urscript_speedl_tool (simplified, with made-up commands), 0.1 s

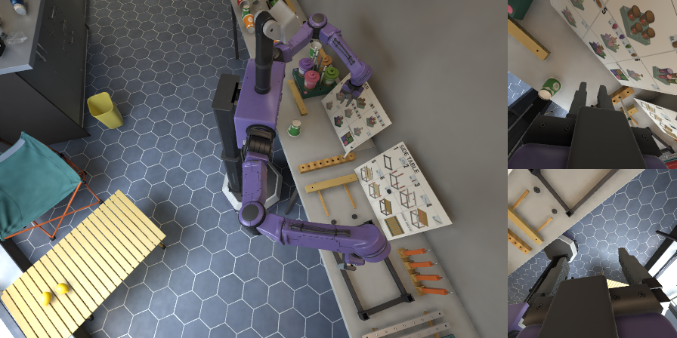R 297 832 70, 0 100 0, -17 0 -99, 94. L 493 1005 845, 0 100 1, 78 0 -63, 23. Base. Camera 1264, 0 91 41, 100 0 0

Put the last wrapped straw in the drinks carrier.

right: speedl(in_tool([0.000, 0.000, 0.000, 0.00, 0.00, 0.00]), a=5)
right: rq_move(0)
left: speedl(in_tool([-0.131, 0.199, 0.014, 0.00, 0.00, 0.63]), a=5)
left: rq_move(192)
set_base([0.000, 0.000, 0.00])
